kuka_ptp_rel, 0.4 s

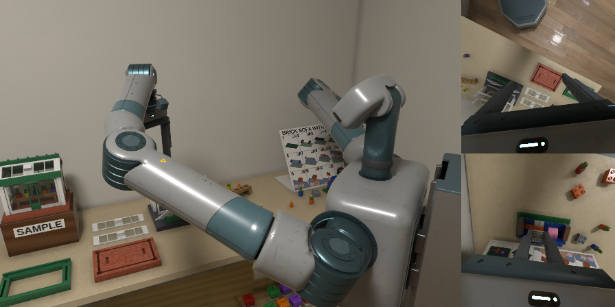R joints 118 31 105 89 -117 -63 -78, 306 -788 897, 0 0 -100, 54 84 0, 31. L joints 112 16 -83 67 105 -110 56, 668 82 1164, 0 0 -100, 0 100 0, 128. Torso joints 627. Base. Camera -84 763 1561, 53 -77 -35, -83 -55 -2

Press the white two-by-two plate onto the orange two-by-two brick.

R: PTP_REL {A1 -0.13, A2 0.06, A3 0.34, A4 0.67, A5 0.38, A6 0.59, A7 -0.62}
R: GRIP(20.9)
